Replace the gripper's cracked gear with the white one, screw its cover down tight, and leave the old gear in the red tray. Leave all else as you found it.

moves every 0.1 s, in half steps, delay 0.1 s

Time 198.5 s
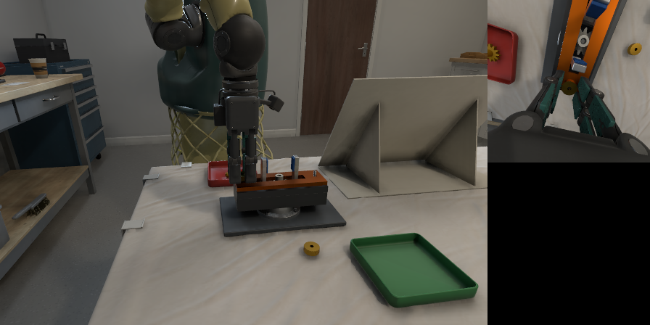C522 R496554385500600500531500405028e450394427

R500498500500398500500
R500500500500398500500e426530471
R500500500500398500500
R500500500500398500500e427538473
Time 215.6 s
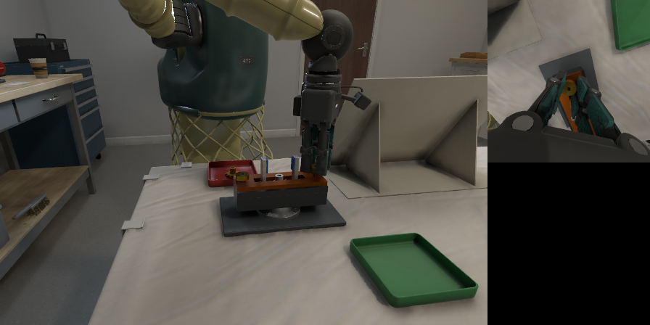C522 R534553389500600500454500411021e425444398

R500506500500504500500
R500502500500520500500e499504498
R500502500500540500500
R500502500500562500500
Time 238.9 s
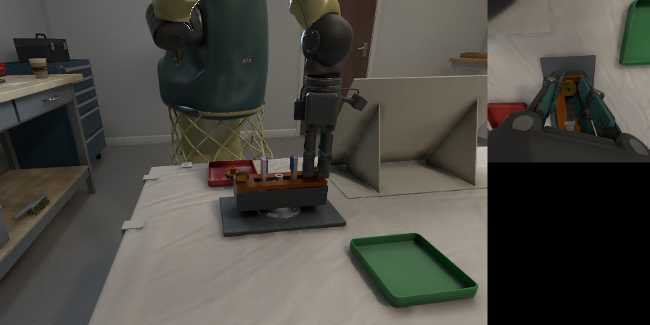C522 R534554389500600500489500401028e494396443

R501500502500398500500e439508455
R500498500500398500500
R499500498502400499500
R500500500500398500500
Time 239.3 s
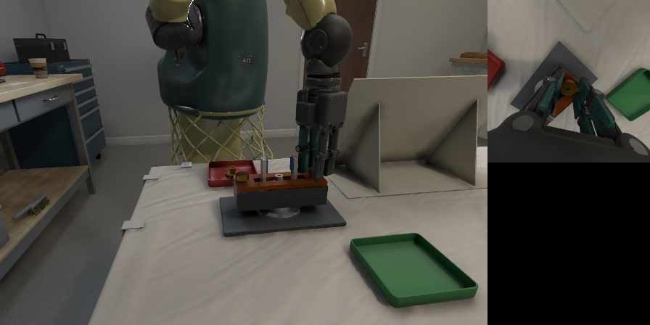C522 R534554389500600500570500428028e479398431

R501500502500398500500e439522458
R501500502500398500500
R500500500500398500500e435530455
R500498500500398500500
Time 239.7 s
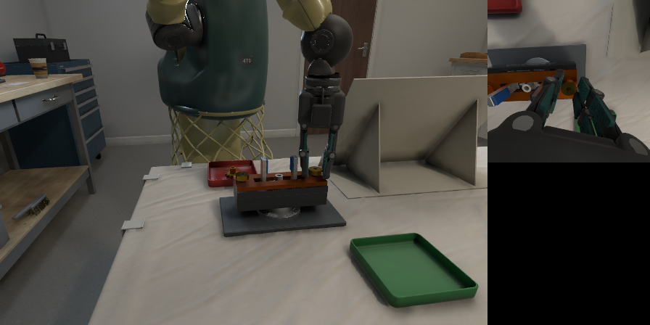C522 R534554389500600500600500499028e465403422

R500500500500400500500
R501500502500398500500e444538461
R501500502500398500500
R500502500500400500500
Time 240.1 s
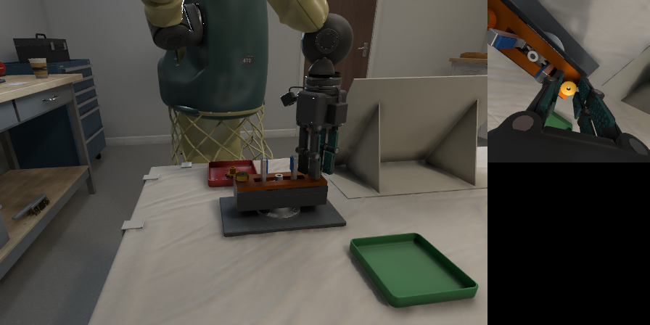C522 R534554390500600500578500563028e455409416

R500500500500398500500e451542468
R501498502500398500500
R500498500500398500500e458540475
R501500502500398500500
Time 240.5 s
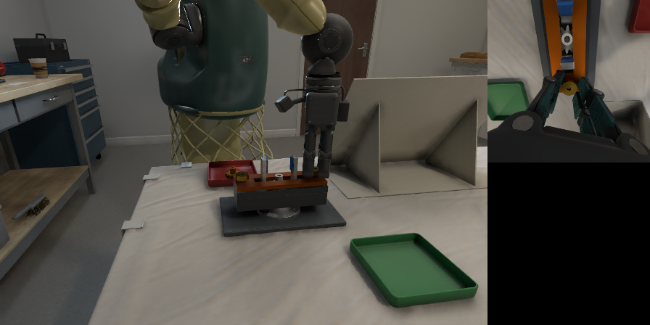C522 R534554389500600500501500600028e443420408

R501500502500398500500e466540480
R500500500500398500500
R500500500500398500500e471536483
R501500502500398500500
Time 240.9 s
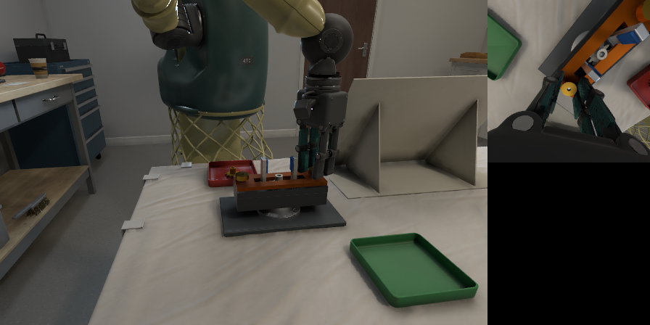C522 R534554389500600500430500571028e436428404

R498502501500398500500e475532486
R500500500500396500500
R500498500500398500500e480530489
R501500502500398500500
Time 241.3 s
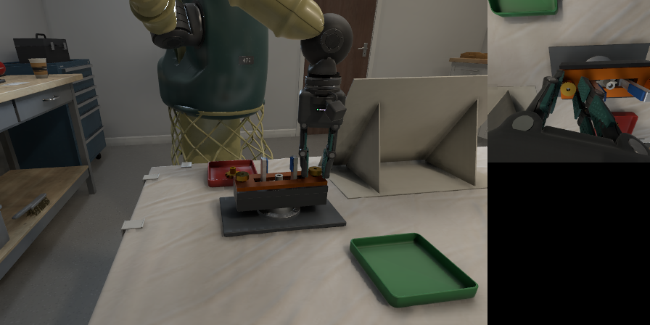C522 R534554389500600500400500510028e432433402

R501500502500398500500e484528491
R501500502500398500500
R500500500500398500500e487526492
R503498500500404500500e478536489
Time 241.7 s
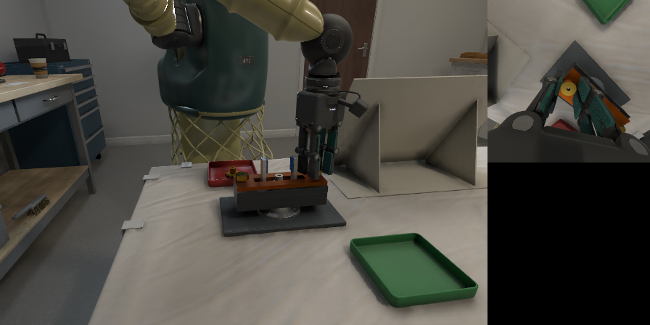C522 R534554389500600500423500436028e429439400

R501500502500424500500
R500500500500448500500e489518495
R501500502500474500500
hold
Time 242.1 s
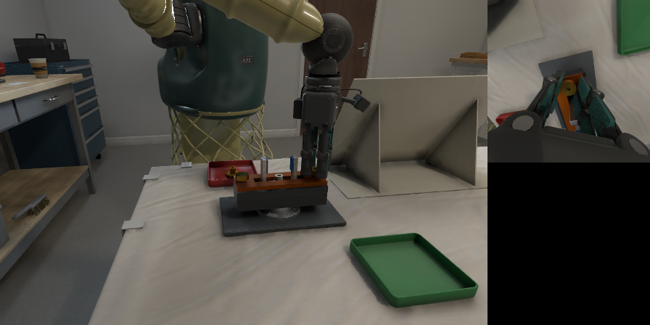C522 R534554389500600500464500407028e426444398

hold
R500498500500502500472
hold
hold
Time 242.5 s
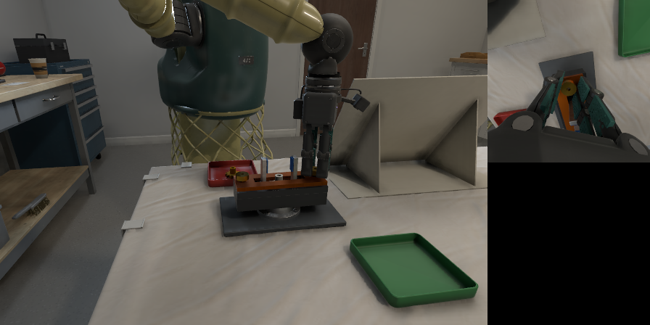C522 R534554389500600500464500407022e425445398

hold
hold
R500500500500514500500
R500502500500536500500
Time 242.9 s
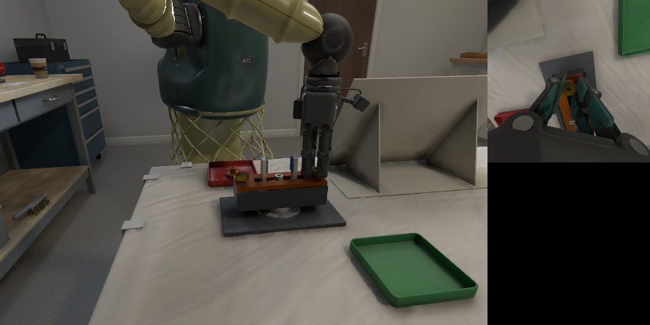C522 R534554390500600500460500408021e426444398

R500502500500560500500e507490503
R500502500500582500500
R500502500500594500500e511484505
R500500500500598500500
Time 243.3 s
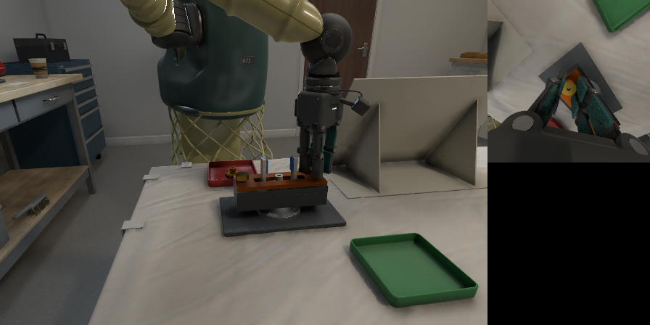C522 R534554390500600500422500438021e427442399

R500502500500598500500e513482505
R501502502500596500500
R500502500500596500500e515480507
R500502500500598500500
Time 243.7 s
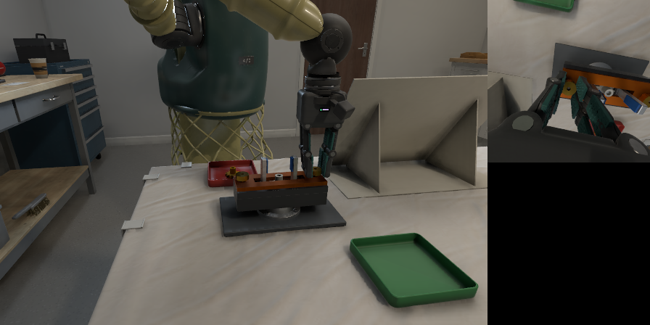C522 R534554390500600500400500507021e429437400

R500502500500598500500e517478507
R501502502501596502500
R500502500501598502500e521474510
R500502500500598500500
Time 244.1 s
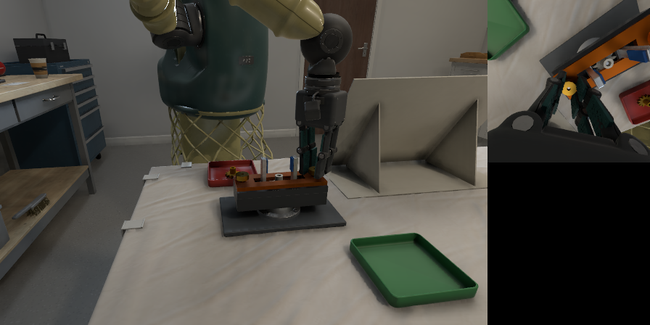C522 R534554390500600500439500579021e434431402

R500502500500598500500e524472513
R500502500501596502500
R500502500501596502500e528470515
R500502500500598503500e530470515
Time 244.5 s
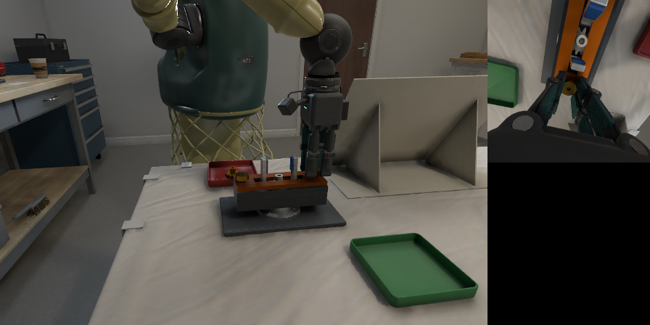C522 R534554390501600500500500600021e438425405

R500502500500598503500
R500502500500598500500e537464521
R500500500500598500500
R500500500500596500500e543464526
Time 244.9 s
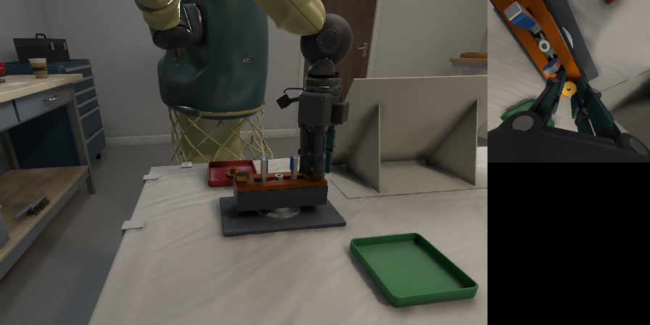C522 R534554390501600500569499573021e444418409

R500500500500596503500
R502500499500598503500e549464529
R502500499498598501500
R500500500500596500500
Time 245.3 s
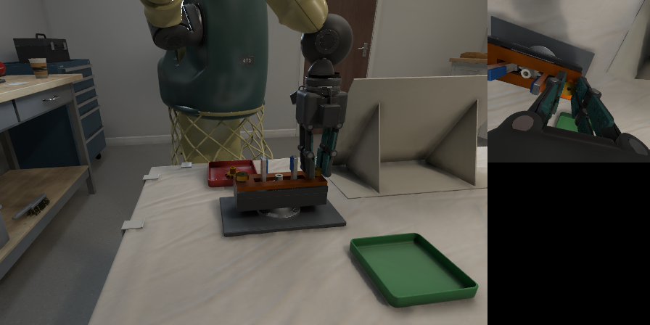C522 R534554390500600500600500507021e454410415

R500500500500596500500e557468536
R500502500498596501500
R500502500500582503500e553478534
R500502500500562503500
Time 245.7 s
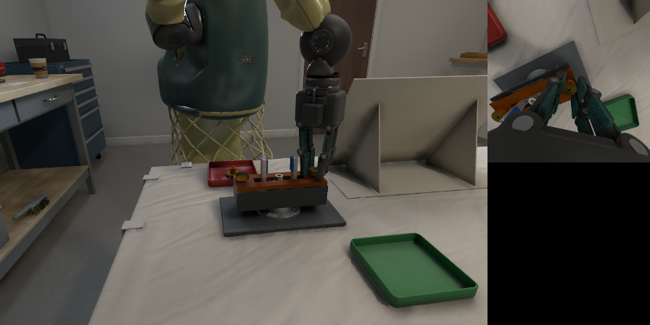C522 R534554390501600500575500434021e468402424

R500502500498552501500
R500500500498552501500
R500500500500554500500e531490520
R500502500500554500500
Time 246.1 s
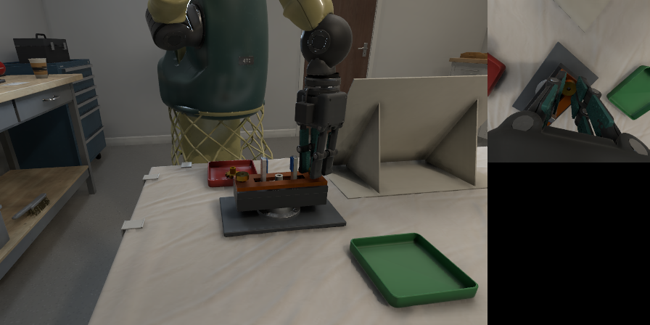C522 R534554390500600500547500412021e474399428

R500500500500554500500
R500500500500554503500e532494521
R500502500500554503500
R500502500500554500500
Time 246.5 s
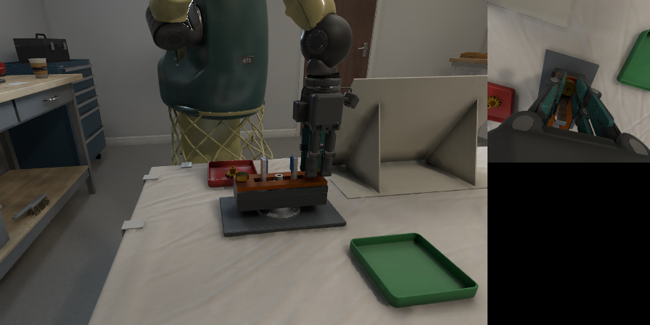C522 R534554390500600500502500400021e482397434

R500500500500554500500
R500500500500554500500
R500500500498556501500e556496539
R500500500498556501500e572498550
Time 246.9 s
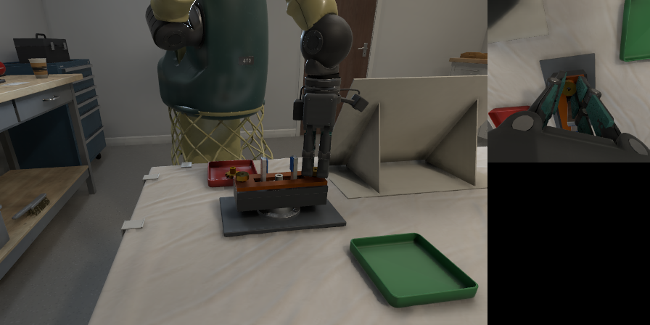C522 R534554390501600500461501408021e491396440

R502500499498556501500e576502552
R502500499498556501500e569506550
R502500499498540501500
R502500499498518501500
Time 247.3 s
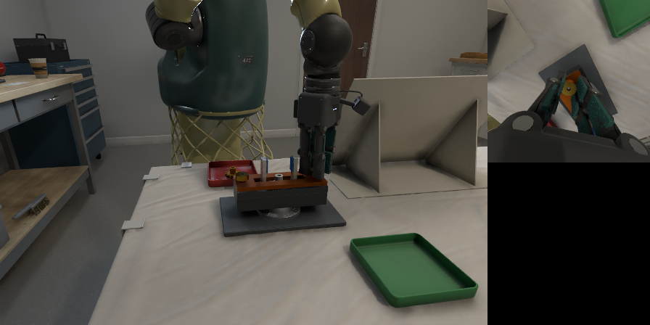C522 R534554390500600500433500426022e501396448

R502500499500508500500
hold
R502500499500504500514
R502500499500502500506
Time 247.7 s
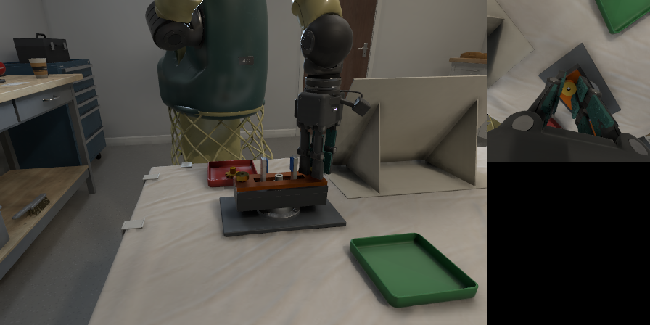C522 R534554390500600500430500428022e503397449

hold
hold
hold
R498494501
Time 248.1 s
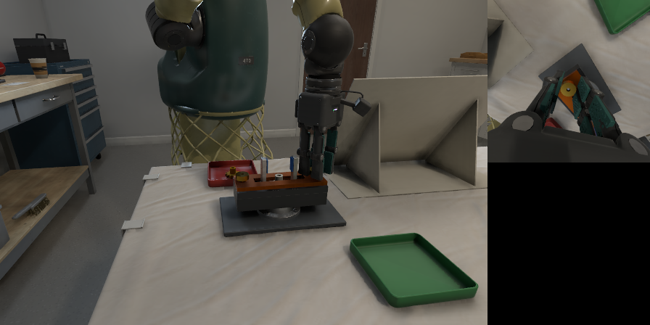C522 R534554389500600500430500429028e503397449

R498484501
R500472500
R501462502
R500456500
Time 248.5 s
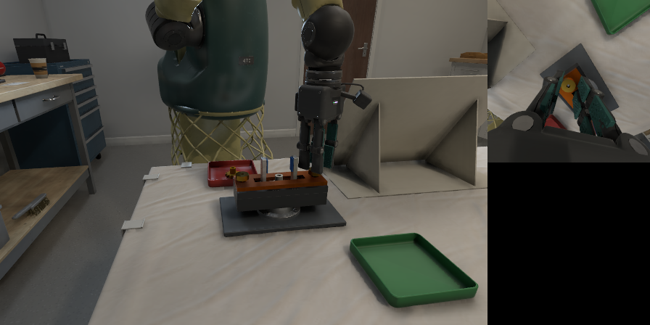C522 R534549389500600500430500429028e502393452

R499454498500500500516
R494450499500490500500
R487446502500478500525
R479446505500470500500
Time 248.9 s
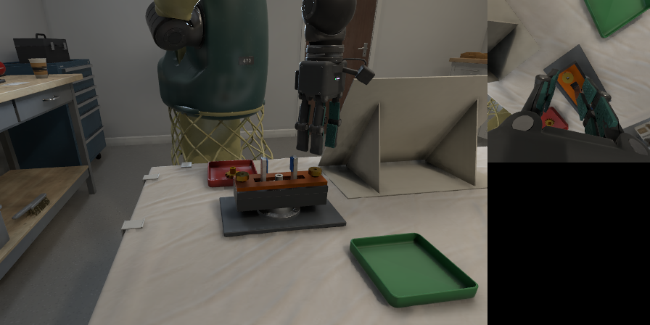C522 R532538389500600500436500424056e497387457

R473452504500468500515e449466504
R468460500501470502500e446470499
R464468501501470502515
R458476503500468500500
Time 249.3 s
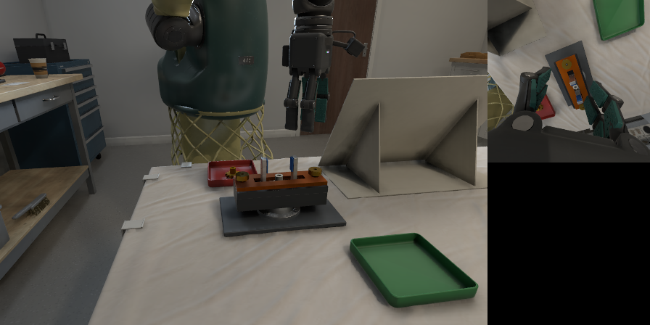C522 R526529390500600500456500410082e486380457

R453474503500468500513
R447478505501470502500
R445480505500472500510
R441484507500472500500
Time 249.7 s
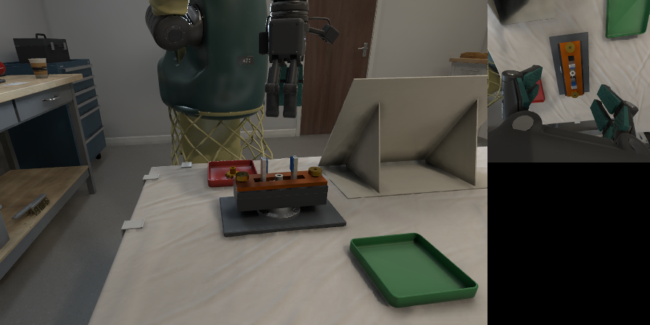C522 R516524390500600500476500403098e476376457

R439486506501474502508
R439492506501476502500e437488493
R439494504500476500500
R455498505500484500500
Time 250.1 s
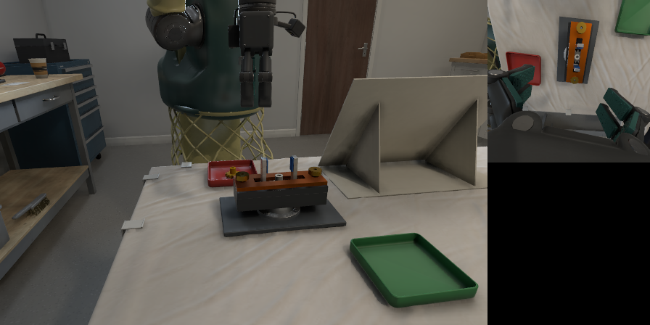C522 R502522392500600500496500400112e462372456

R482498503
hold
hold
hold
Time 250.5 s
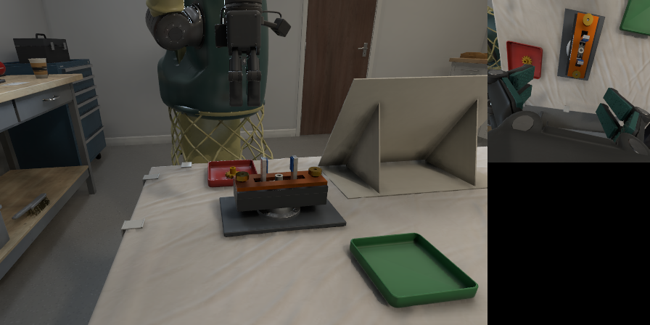C522 R498521392500600500500500400112e456371456

hold
hold
hold
hold
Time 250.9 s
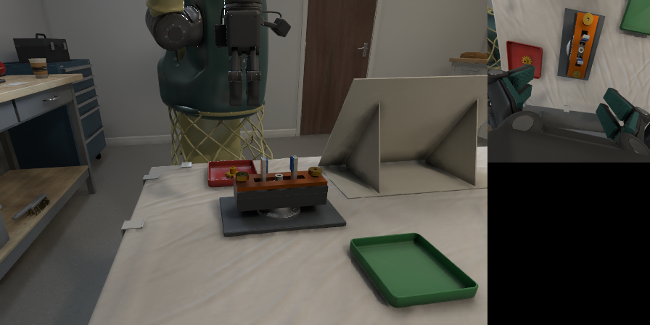C522 R498521392500600500500500400112e456371456

hold
hold
hold
hold
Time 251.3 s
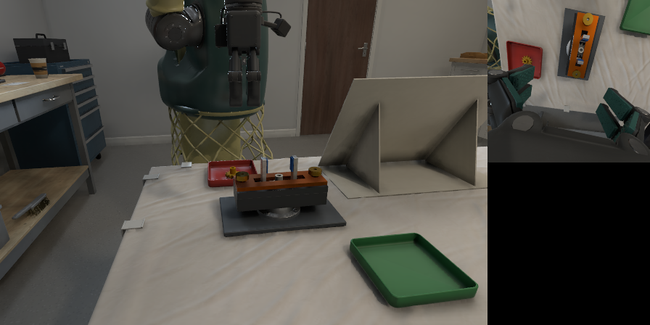C522 R498521392500600500500500400112e456371456

hold
hold
hold
hold
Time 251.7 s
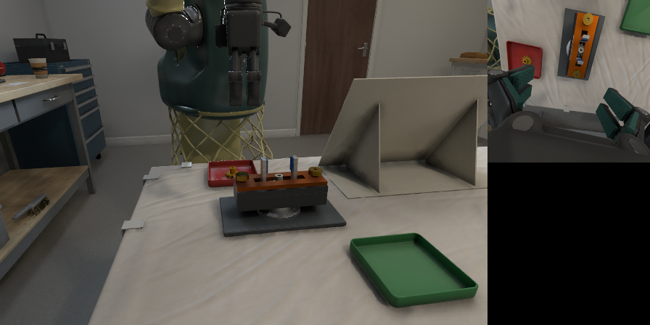C522 R498521392500600500500500400112e456371456

done
